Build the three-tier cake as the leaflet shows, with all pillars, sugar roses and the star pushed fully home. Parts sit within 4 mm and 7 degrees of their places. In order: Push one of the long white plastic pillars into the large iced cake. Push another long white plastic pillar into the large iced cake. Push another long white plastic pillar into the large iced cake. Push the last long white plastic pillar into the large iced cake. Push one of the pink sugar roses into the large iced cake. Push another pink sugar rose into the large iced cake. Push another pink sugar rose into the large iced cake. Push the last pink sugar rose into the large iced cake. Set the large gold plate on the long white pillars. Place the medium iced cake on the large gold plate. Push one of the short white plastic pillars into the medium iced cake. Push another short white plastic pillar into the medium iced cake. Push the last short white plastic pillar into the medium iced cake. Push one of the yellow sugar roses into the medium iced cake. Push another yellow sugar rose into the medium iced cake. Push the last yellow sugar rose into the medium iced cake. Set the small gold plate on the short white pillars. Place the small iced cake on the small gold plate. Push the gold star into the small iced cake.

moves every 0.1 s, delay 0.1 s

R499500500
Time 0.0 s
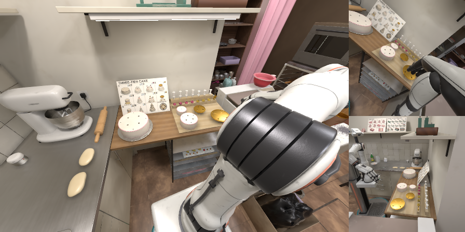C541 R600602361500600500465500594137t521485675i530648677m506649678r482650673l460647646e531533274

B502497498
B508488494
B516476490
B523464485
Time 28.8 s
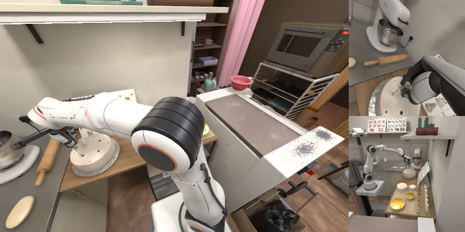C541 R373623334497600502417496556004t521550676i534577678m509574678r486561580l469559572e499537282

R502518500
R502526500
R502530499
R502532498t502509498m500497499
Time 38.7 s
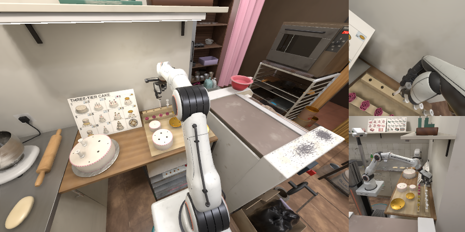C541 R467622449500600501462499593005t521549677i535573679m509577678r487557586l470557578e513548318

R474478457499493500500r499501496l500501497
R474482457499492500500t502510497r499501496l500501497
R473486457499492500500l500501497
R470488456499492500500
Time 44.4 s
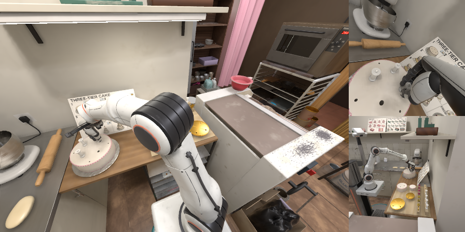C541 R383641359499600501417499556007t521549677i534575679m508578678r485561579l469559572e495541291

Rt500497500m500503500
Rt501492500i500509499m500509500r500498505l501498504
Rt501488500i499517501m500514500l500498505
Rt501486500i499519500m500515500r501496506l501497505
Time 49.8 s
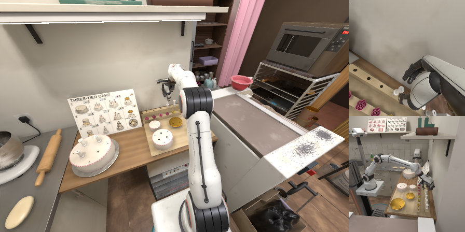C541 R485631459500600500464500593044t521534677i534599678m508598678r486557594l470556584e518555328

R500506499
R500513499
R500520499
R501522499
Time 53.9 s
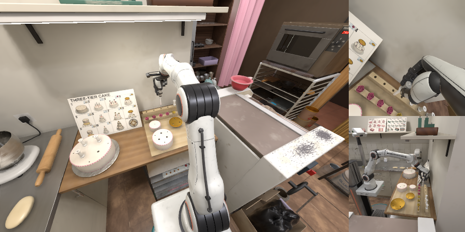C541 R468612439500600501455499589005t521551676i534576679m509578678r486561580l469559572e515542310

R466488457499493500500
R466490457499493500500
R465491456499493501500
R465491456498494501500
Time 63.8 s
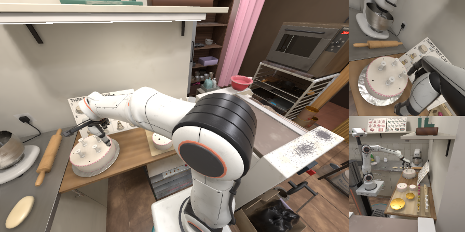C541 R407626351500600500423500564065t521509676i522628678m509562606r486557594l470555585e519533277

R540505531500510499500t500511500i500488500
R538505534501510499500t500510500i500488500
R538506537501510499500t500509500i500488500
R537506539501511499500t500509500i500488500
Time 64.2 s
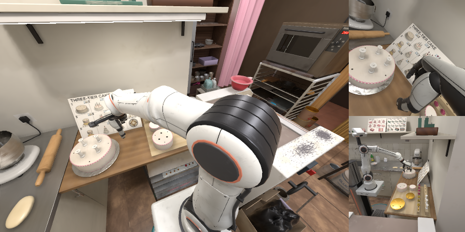C541 R424628366499600500434499575043t521523677i522611678m509562606r486557594l470555585e521533276

R535505539500511499500t500509500i500489500
R532507541501511499500t500507500i500495500
R529510543501510499500t500503500i500496500
R525512546501510499500i500496500
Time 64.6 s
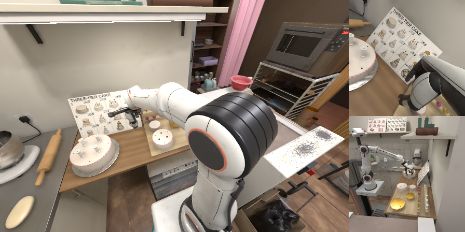C541 R438631383499600499447500585027t521533677i522601678m509561605r486557594l470555585e519533282

R520512548501511499500t501509498i501487498m500500497r500500497l500500498
R514514549501511499500t500503499i500497499m500501500r500500499l501500500
R509516548502511499500t500499500i499503500m500500501r500500501l500500501
R503516544502510499500
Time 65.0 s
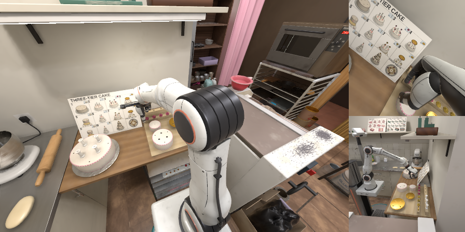C541 R446638404500600498461501592019t522538675i522594677m509562604r486557593l470555584e512537295

R498515540502509499500
R496514532502506500500
R496513524502504500500
R499510514
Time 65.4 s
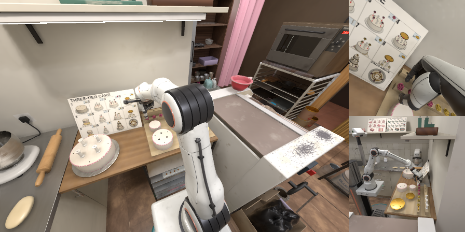C541 R445645420500600498472502596024t521535676i522598678m509562606r486557594l470555585e506543307

R500507507
hold
R500500500
hold
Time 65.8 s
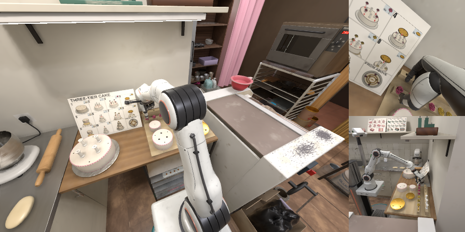C541 R445648423500600500473501596024t521535676i522598678m509562606r486557594l470555585e505544309

hold
hold
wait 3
R500499499
hold
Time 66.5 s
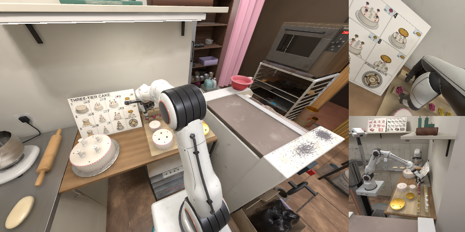C541 R445648423500600500473500596024t521535676i522598678m509562606r486557594l470555585e505544309

hold
hold
R501504499
R501511499
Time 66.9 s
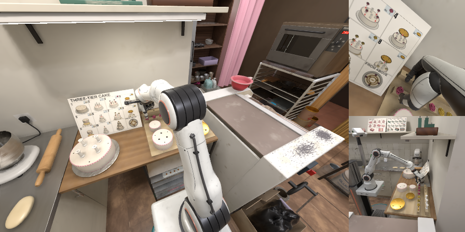C541 R444648423500600500473500596024t521535676i522598678m509562606r486557594l470555585e505544309

R501517499
R501518499
R501514498
R501508499
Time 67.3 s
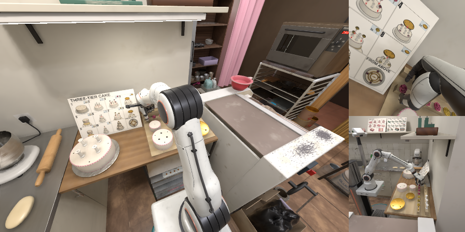C541 R444656422500600500473500596024t521534676i522598678m509562606r486557594l470555585e504546311

R501503499
hold
hold
hold
R501499500t500504500i500496500
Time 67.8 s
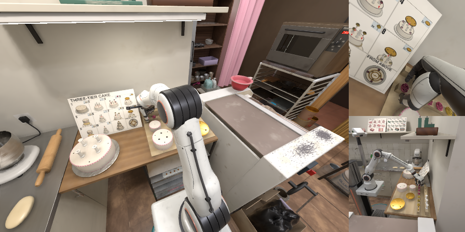C541 R444657422500600500473500596024t521534676i522598678m509562606r486557594l470555585e504546311

hold
R501499500i500496500
Rt500503500i500496500
Ri500496500
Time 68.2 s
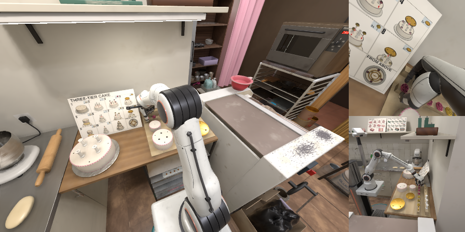C541 R444657423500600500473500596018t522539676i522594678m509561605r486557594l470555585e504546312

Rt500503500i500496500
Rt500503500i500496500
Ri500495500
Rt500498500i500495500
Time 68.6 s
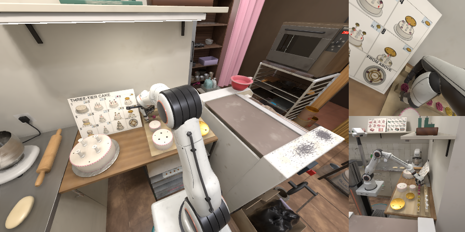C541 R444657423500600500473500596013t522541676i522589678m509561605r486557594l470555585e504546312

Rt499499500i499499500
Rt500504500i500497499m500500499r500500499l501500499
Rt501510498i501494498m500500495r500500496l501500496
Rt501509498
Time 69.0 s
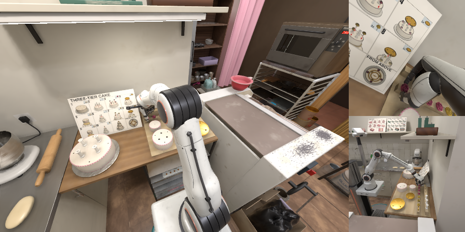C541 R444657423500600500473500596012t521541677i522587678m509562604r486557593l470555583e504546312

Rt501509498i501493498m500500495r500500496l501501496
R501495499m500500495r500500496l501501496
R502488499t500507499r500500496
R502478499m500500496r500501496l500501497
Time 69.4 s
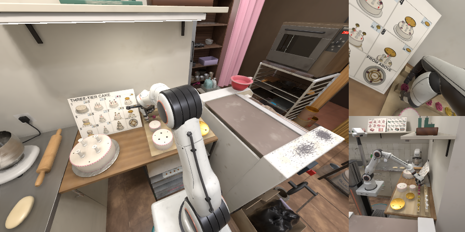C541 R445655423500600500473500596011t521542676i522587678m509562597r486557587l470556578e504546311

R503469498m500500496r500501496l500501497
R503463498
R502463499t501508498m500500496r500501496l500501497
R501465500
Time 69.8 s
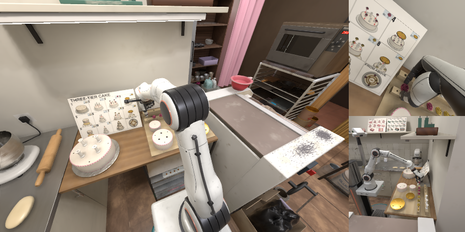C541 R445641422500600501473499596011t521542677i522587678m509562593r486558583l470558575e507542306

R501470499m500501497r499501497l500501498
R502476493
R502480483m500502498r499502499l500501499
R502480471
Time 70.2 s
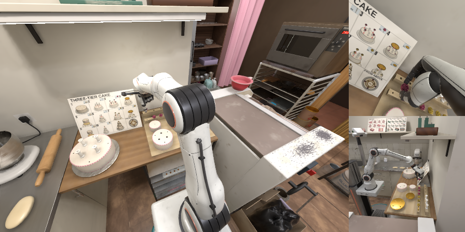C541 R446629419500600500473500596012t521543676i522587678m509563590r486559580l469559573e509540301

R500482460
R494484455
R487486453
R480488454
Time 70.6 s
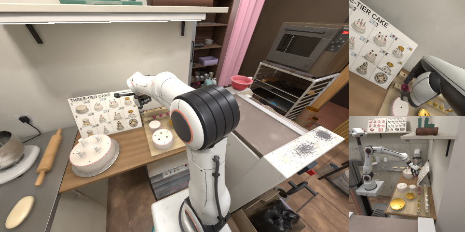C541 R443622401500600501473499596012t521543676i522587678m509564589r485560580l469560572e515535287

R474489455
R469490455
R467491460
R464492462499499500500
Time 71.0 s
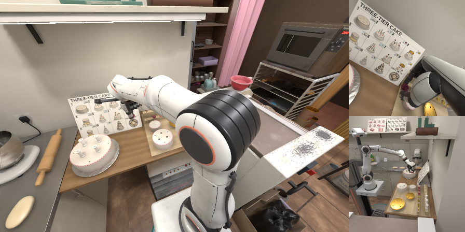C541 R430618382500600501473499596012t521543676i522587678m509564589r485560580l469560572e517533280

R462493464
R459495465
R459498467498499500500t502507498r500501499
R457499468
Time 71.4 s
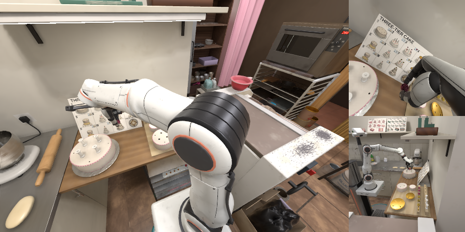C541 R412616367501600501472499596012t521543676i522587678m509564589r485560580l469560572e512534280

R454499471
R453500474
R455501476
R454503476500499501500
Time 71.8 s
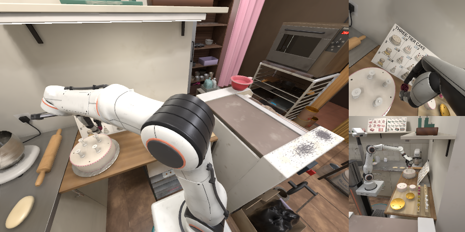C541 R392616355501600500472500596012t522543676i522587678m509564589r486561579l469560572e500538283

R454504477
R453506478
R452507480
R455509482
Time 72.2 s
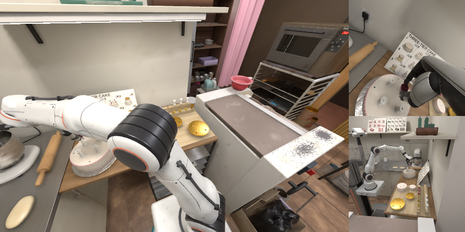C541 R371619345501600501472500596012t522543676i522587678m509564589r486561579l469560572e483545284

R459513485
R470518488
R483524493
R493524496
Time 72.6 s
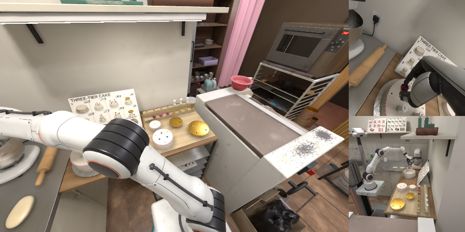C541 R357627340501600500471500596012t522543676i522587678m509564589r486561579l469560572e471554285

R500520498
R502514498500499501500
R502509500
R502505500
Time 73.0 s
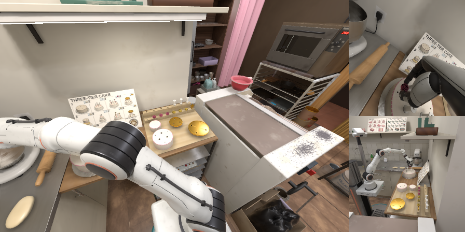C541 R356635340501600500471500596012t522543676i522587678m509564589r486561579l469560572e470554285

hold
hold
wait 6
R502499499
R502500498
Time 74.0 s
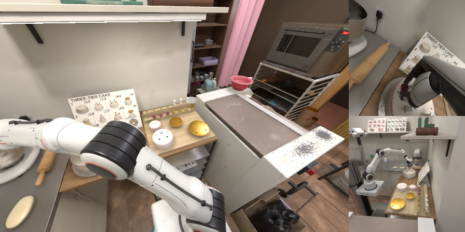C541 R356635339500600500471500596012t522543676i522587678m509564589r486561579l469560572e471554285

R502502497
R502503496501500500500
R502503497
R502502499
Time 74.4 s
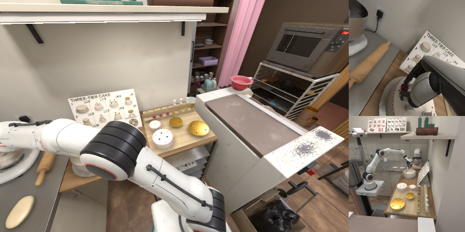C541 R357637338500600501471499596012t522543676i522587678m509564589r486561579l469560572e471554284

R502502501
R502502501
R502502500
R502503500
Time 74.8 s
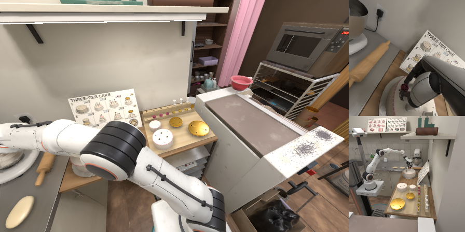C541 R357638339500600501471499596012t522543676i522587678m509564589r486561579l469560572e471554284

R502504499
R502504499
R501503499
R501503499
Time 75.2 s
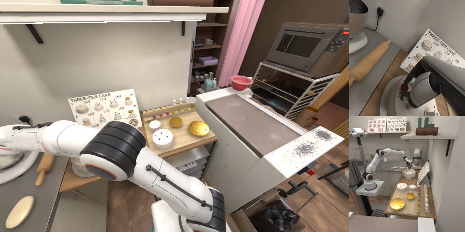C541 R357640339500600501471499596012t522543676i522587678m509564589r486561579l469560572e470554284

R501503500
R501503500
R501503501
R501502500
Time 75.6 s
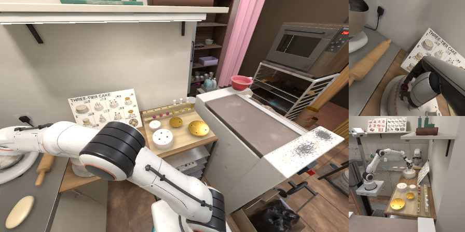C541 R357642339501600501471499596012t522543676i522587678m509564589r486561579l469560572e470555284

R501502500
R501503499
R502504499
hold
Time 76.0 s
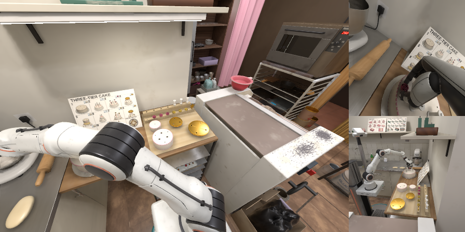C541 R357644339500600501471499596012t522543676i522587678m509564589r486561579l469560572e469555284

hold
hold
Rt500504499i500497499
R501498500t500501500i500499500
Rt500499500i500501500
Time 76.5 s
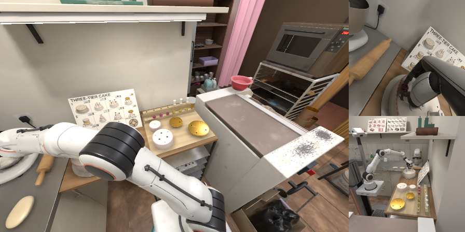C541 R357644339500600501471499596013t522542676i522588678m509564589r486561579l469560572e470555284

Rt500498500i500501500
R501499499t500498500i500502500
Rt500497500i500503500
Rt500493500i499509500m500498506r500500504l501497503
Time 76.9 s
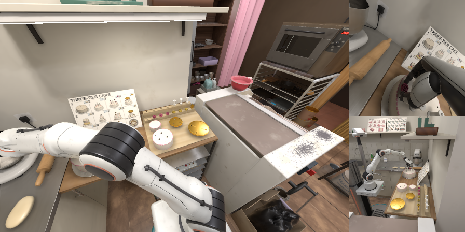C541 R357644339500600501471499596017t522539676i522590678m509564589r486561579l469560572e469555284

Ri499509500m500499505r500498505l500498504
Ri499506500m500498511r500497510l501497508
Rm500500506l500500505
R501495499m499501506r500500505l501500503
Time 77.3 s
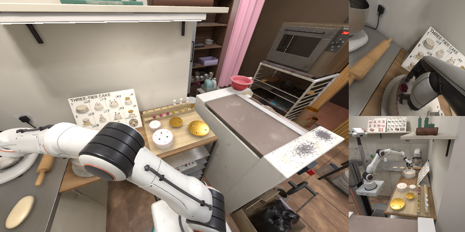C541 R357644339500600501471499596026t522534676i521599678m509562599r486558589l469556580e469555284

R501488499t500499500m499500503r500500503l501500502
R502477499t500501500m500500503r500500503l501500502
R504466501m500500503l500500502
R512460505500499500500m500500503r500499502l500500502
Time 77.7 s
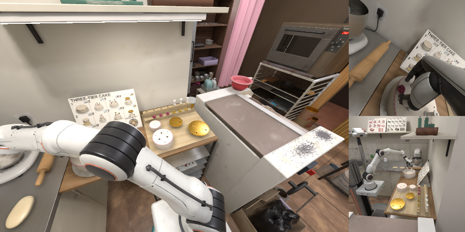C541 R357635339500600501471499596026t522534676i521600678m509562603r486558593l469556582e472553284

R525461511m500500503
R538466518500498500500l501499502
R546474523499497500500
R549481525499497499500
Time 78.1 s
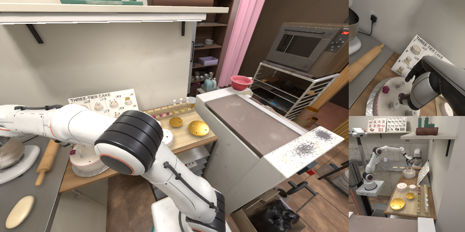C541 R371621346500600501468499595025t522534676i521600678m509562605r486557594l470555584e485544284

R548486525500498499500
R545491526500498499500
R544496529500497499500
R543500532500498500500
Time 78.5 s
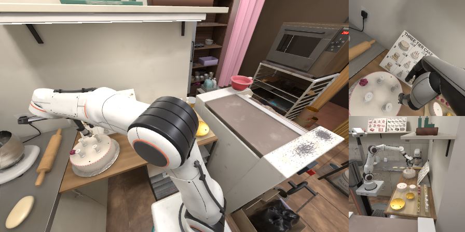C541 R391617358500600501463499593025t522534676i521600678m509562605r486557594l470555585e500538284

R542502532500498500500
R543503533500498500500
R543504535500498500500
R543505535500498499500
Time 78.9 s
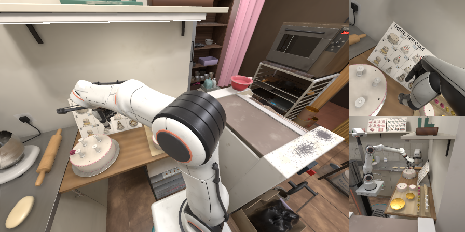C541 R409619373500600500460500592025t522534676i521600678m509562605r486557594l470555585e509535284

R541506535501498499500
R540508536501498500500
R541509537501498500500
R540510537501498500500
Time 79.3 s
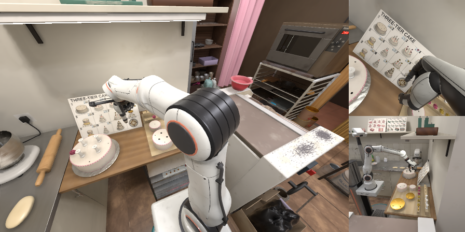C541 R426623389500600500456500590025t522534676i521600678m509562605r486557594l470555585e513535286

R538511537500498500500
R535513537500498500500
R534515538501498500500
R532517538501498500500
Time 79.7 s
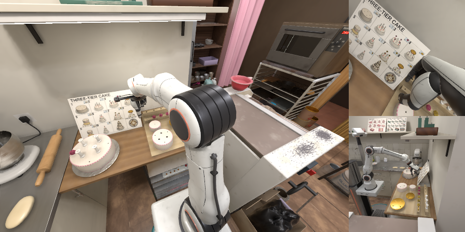C541 R442629406500600500453501588025t522534676i521600678m509562605r486557594l470555585e513537294

R531518540501498500500
R527519537501498500500
R525522533501498500500
R520523526501498500500
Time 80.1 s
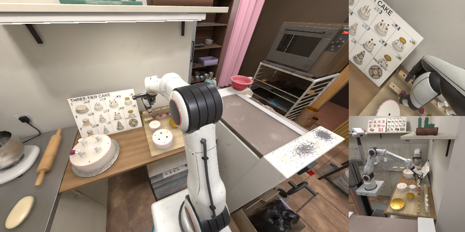C541 R454638423501600499450501586025t522534676i521600678m509562605r486557594l470555585e512541306

R515522518
R510518510
R505513503
R502507500
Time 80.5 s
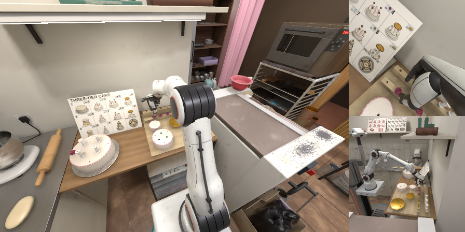C541 R458646428500600499449501586025t522534676i521600678m509562605r486557594l470555585e512544312

hold
hold
hold
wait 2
R500499499
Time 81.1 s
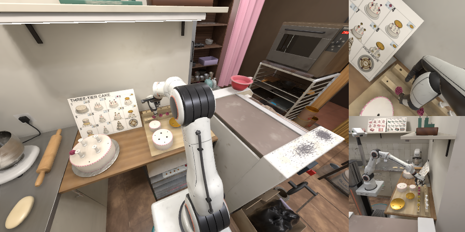C541 R458647428500600500449500586025t522534676i521600678m509562605r486557594l470555585e512544312

hold
hold
hold
R500505499
R500512499
